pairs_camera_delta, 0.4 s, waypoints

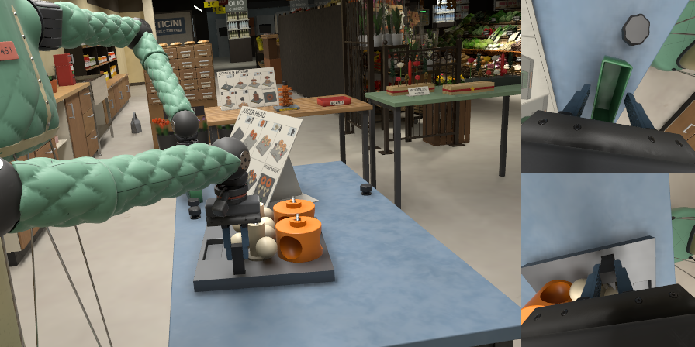R -49 170 1095, 8 96 27, -100 8 1, 23. L -226 40 1710, 8 96 27, -95 15 -26, 62. Base. Camera 1354, -8 -96 -27

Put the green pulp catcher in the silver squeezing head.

R: position x=+1 y=+3 z=+1 rotation rx=+0.4 ry=+0.0 rz=+0.0 grip=+39 | L: position x=+0 y=+0 z=+0 rotation rx=-0.1 ry=+0.0 rz=+0.1 grip=-62
